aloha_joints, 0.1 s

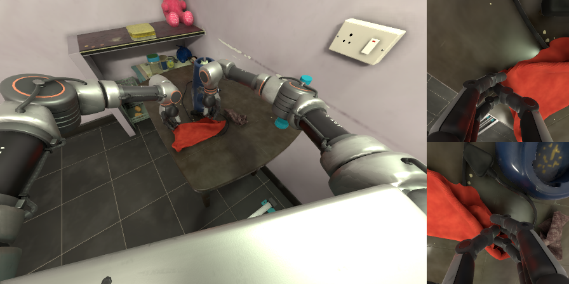R joints 77 16 -78 51 -105 88 -92, 685 -126 61, 0 0 -100, 58 -82 0, 0, tips 0 -6 145, 23 -4 144, 0 10 150, -23 -4 144. L joints 92 8 -118 69 103 -65 118, 687 78 30, 0 0 -100, -50 -87 0, 0, tips 0 1 142, 23 5 144, 0 -11 151, -23 5 143. Torso joints 594. Base. Head -12 53. Camera 122 -16 596, 58 -13 -80, -21 -98 0
[1.612, 0.138, -2.053, 1.202, 1.797, -1.141, 2.057, 0.00, 0.000, 0.001, 0.142, 0.023, 0.005, 0.144, 0.000, -0.011, 0.151, -0.023, 0.005, 0.143, 1.338, 0.287, -1.368, 0.888, -1.828, 1.530, -1.601, 0.00, 0.000, -0.006, 0.145, 0.023, -0.004, 0.144, 0.000, 0.010, 0.150, -0.023, -0.004, 0.144, 0.594, 0.000, 0.000, 0.000, -0.216, 0.933]

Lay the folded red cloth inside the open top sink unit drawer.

[1.597, 0.135, -2.055, 1.190, 1.786, -1.132, 2.054, 0.00, 0.000, -0.006, 0.139, 0.023, 0.006, 0.144, 0.000, 0.006, 0.143, -0.023, 0.005, 0.144, 1.334, 0.279, -1.369, 0.872, -1.831, 1.521, -1.609, 0.00, 0.000, 0.005, 0.139, 0.023, -0.004, 0.144, 0.000, -0.006, 0.144, -0.023, -0.004, 0.144, 0.595, 0.000, 0.000, 0.000, -0.216, 0.933]
